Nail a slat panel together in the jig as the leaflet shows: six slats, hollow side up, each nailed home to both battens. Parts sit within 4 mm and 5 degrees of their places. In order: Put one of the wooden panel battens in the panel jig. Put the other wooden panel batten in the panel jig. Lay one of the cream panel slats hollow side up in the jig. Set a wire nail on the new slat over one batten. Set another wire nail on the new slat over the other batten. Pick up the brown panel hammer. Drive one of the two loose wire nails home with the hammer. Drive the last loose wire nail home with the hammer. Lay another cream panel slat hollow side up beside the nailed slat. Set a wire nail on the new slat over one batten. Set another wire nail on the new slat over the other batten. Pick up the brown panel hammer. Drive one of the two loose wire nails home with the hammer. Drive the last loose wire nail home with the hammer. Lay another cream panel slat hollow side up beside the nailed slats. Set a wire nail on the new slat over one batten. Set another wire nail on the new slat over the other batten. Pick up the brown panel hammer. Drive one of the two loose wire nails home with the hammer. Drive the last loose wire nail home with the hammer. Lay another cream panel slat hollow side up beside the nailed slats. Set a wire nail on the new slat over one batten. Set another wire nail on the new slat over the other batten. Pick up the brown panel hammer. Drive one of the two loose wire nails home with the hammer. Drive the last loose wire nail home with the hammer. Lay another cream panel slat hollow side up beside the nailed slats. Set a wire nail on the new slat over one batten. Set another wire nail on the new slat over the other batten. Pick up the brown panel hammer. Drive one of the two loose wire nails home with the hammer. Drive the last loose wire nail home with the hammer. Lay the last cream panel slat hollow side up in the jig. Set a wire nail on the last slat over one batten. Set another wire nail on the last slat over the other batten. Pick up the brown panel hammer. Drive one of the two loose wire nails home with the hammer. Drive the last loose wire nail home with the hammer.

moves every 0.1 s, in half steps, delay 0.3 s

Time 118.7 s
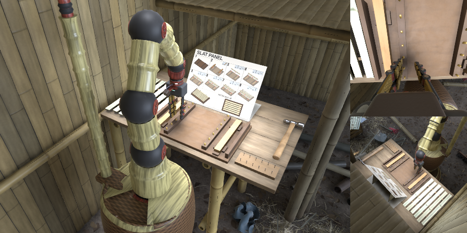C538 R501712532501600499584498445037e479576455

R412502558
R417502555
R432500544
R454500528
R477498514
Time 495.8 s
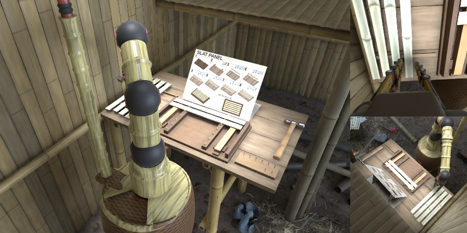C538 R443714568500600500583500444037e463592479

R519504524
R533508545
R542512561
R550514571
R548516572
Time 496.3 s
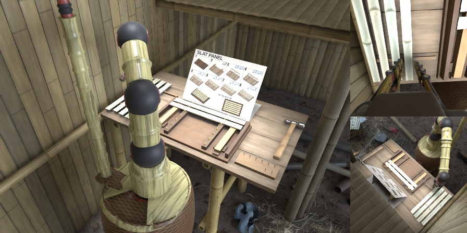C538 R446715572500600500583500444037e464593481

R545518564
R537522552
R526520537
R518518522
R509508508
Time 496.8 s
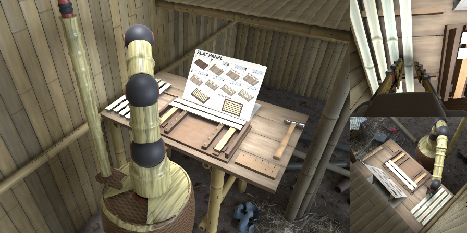C538 R458720590500600499583499444037e467601496

R501500501
hold
hold
hold
hold
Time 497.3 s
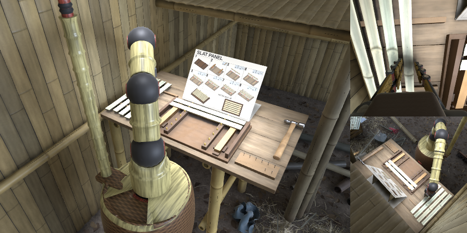C538 R461724595500600500583500444037e468605502

hold
R501502496500498500500
R501510496
R501514496
R500512497
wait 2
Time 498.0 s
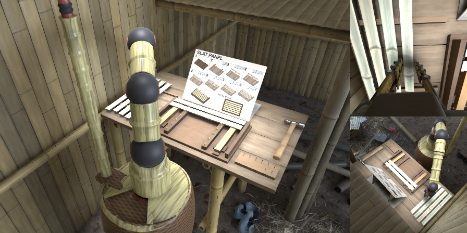C538 R461725595501600500584499445037e468606502

R501496496500500500463
hold
hold
hold
hold
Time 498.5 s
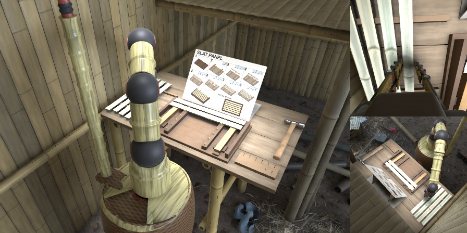C538 R461727594501600500584499445037e468606503

hold
hold
hold
hold
hold
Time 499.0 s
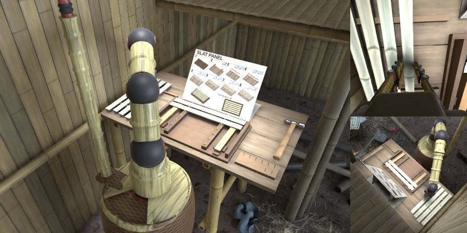C538 R461727594501600500584499445032e468607503

R500476497
R495456490
R482444469501502501500
R469446438500504500500
R462448416500508500500
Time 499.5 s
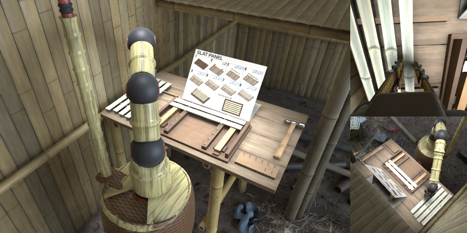C538 R461725594501600500584499445031e468606502

R463450409500510500500
R486462416497518500500
R515474428497526500500
R542488444497534500500
R557492454497538500500
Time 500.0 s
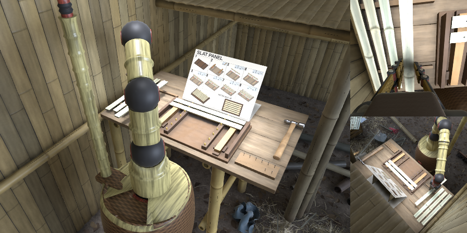C538 R453712577501600502580500440031e466594486

R565494456497540500500
R568496459500538500500
R568496459501538499500
R570496457500538497500
R570496457499538499500
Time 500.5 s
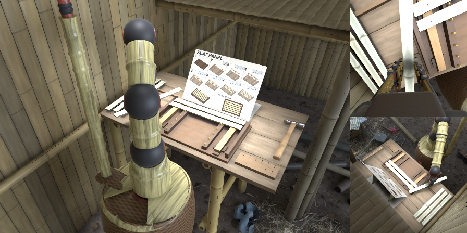C538 R464710564500600500559500419031e471589473

R570496460499538499500
R571496462500538497500
R571496462500538497500
R573494460499538499500
R575496460499540499500
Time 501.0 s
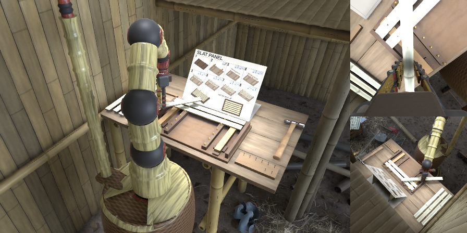C538 R484710553500600500524500403031e476586465

R577496461499540499500
R577496461500538497500
R577496461500538497500
R577496461500538497500
R576496466499538499500
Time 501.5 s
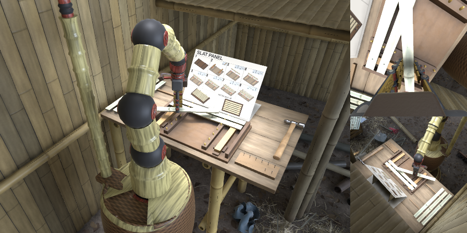C538 R504710543499600500489500401031e480584459

R573498471499538499500
R570508487500536497500
R564518503500530497500
R543526509500518497500
R520526507501508499500
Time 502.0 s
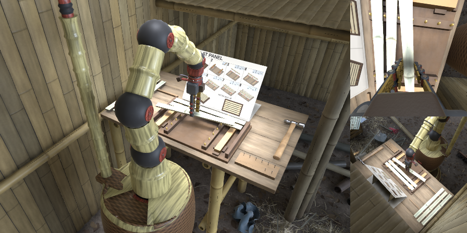C538 R522710535499600500458500409031e484584456

R504516501
hold
hold
hold
hold
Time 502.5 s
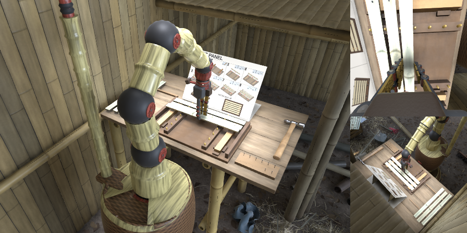C538 R531716537500600500445500417031e489587461

hold
hold
R500504497
R498510496
R498514496
R500510497
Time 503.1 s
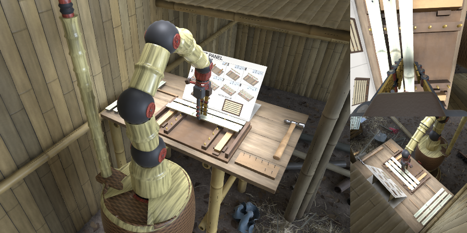C538 R531716537500600500445500417031e489587461

R499504499
Re500520503
Re500520503
hold
hold
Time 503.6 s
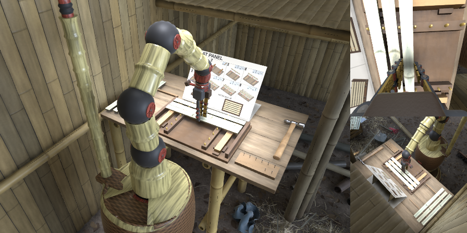C538 R531719537501600501445501417031e490587462

R499502499499500501514
R499502499499500501506
hold
hold
hold
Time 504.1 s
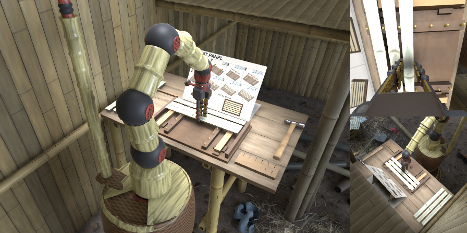C538 R531719537501600500445501417031e489589462

hold
hold
hold
R501482493
R508462485500496500474
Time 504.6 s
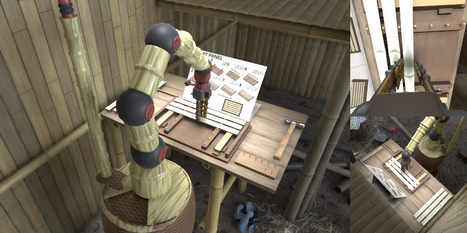C538 R531719537501600500445500417037e489589462

R526460470503484500500
R541474451506470500500
R553488440507464501500
R558494434507462498500
R560498433507462498500
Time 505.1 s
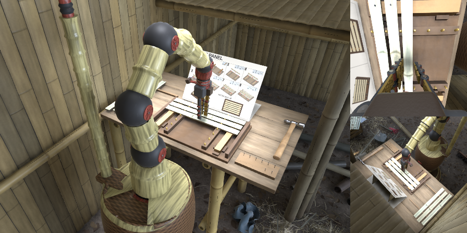C538 R533714534501600501449501414027e488587458

R558496431507462498500
R558498431507462498500
R558498431505460497500
R558498431505460497500
R560498433505462497500
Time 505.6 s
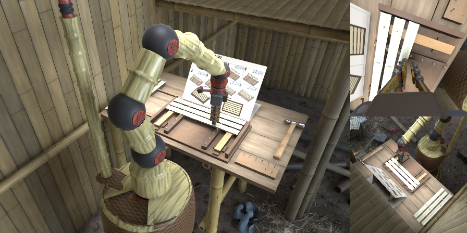C538 R548713517500600508480508402011e488585449

R560498433507462498500
R558498434507462498500
R558498431505462497500
R558498431505462497500
R557498433505460497500
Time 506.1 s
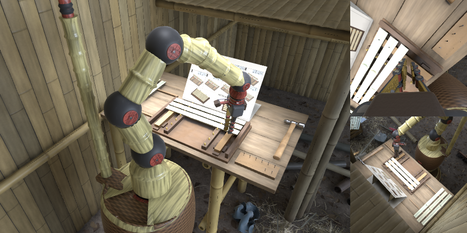C538 R564712500497599514516514402011e492585444

R558498434507460495500
R558498434507462495500
R557498433505462497500
R557498433505462497500
R557498433505462497500
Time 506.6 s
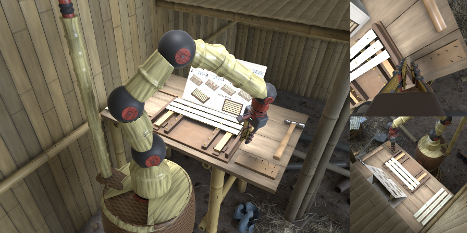C538 R578713483493598518546519413011e501587442

R553500434505462497500
R543506439505466497500
R519524445504478498500
R496540451501490499500
R485542466
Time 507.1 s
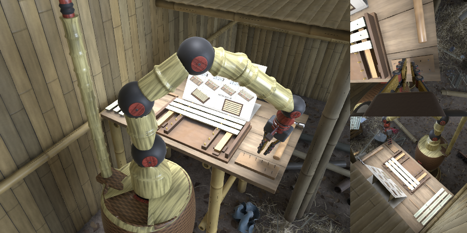C538 R594713466488597522573523435011e515591438

R486532480
R491524492
R496520496
R499510499
hold
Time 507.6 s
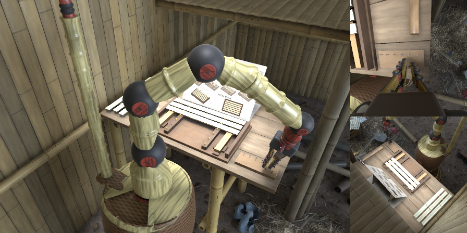C538 R597722453486596523581524447011e520595435

hold
hold
hold
hold
hold
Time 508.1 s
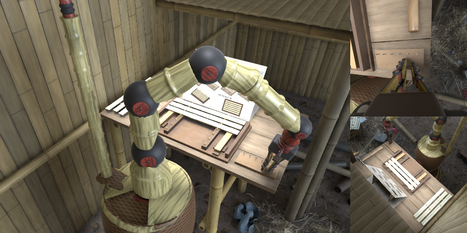C538 R596725453486596522581524447011e521596435

hold
R497496500
R496496502
hold
hold
R497496500
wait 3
R497496500500500500489
Re492512501
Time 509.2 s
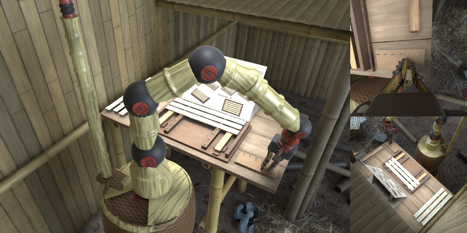C538 R596725453486596522581524447011e521596435

hold
R496498499
hold
hold
R497496500
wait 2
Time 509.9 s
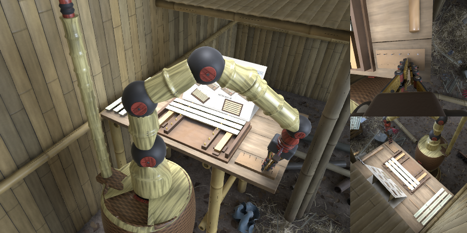C538 R596725453486596522581524447003e521597435

hold
R497488500
R497476500
R497462500
R496450502
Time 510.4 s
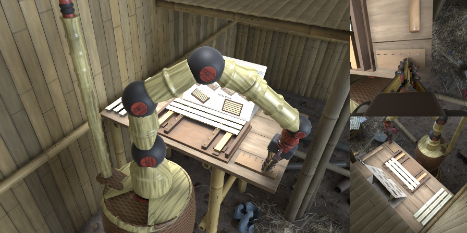C538 R596725453486596522581524447002e520597435

R485434511
R472428526
R449446551499500499500
R431478572
R423496581499500499500
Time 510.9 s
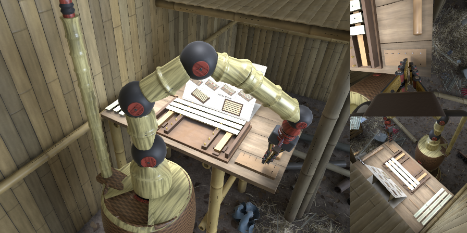C538 R595715454486597522581524447002e515593435

R423498581
R421498580499500499500
R421498580
R421498580501500499500
R423498581501500499500
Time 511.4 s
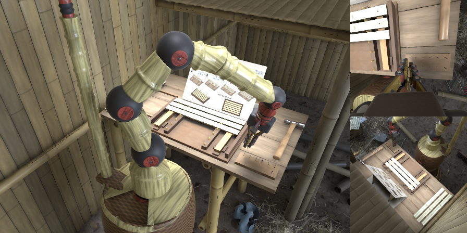C538 R578708472488597520582521446002e499587439

R423498581
R423498581500498500500
R423498581501498499500
R423496581501500499500
R424496580
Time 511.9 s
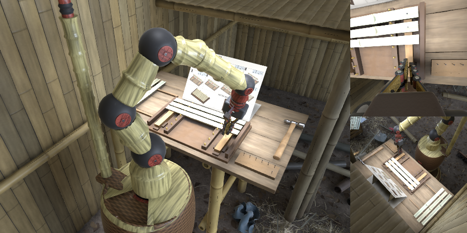C538 R558709494490598519582518446002e487584440

R424498580500500500500
R426500581
R423500581500500500500
R423498581501500499500
R426496581501500499500
